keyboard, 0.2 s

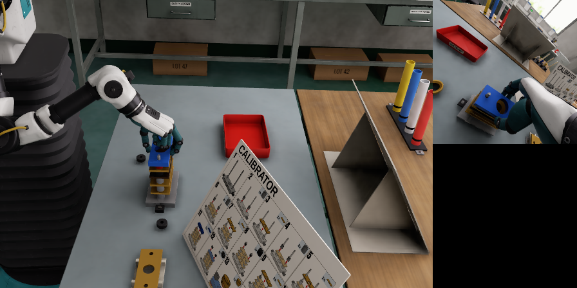R -128 733 993, 0 100 0, 100 0 -2, 46, tips 15 16 124, 24 77 125, 6 77 125, -10 40 63, -21 40 56. Base. Camera 1683, 2 58 81, 100 -3 0

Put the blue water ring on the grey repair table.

> a1 r6 x15 ring 0 0 -2 little 0 0 -2
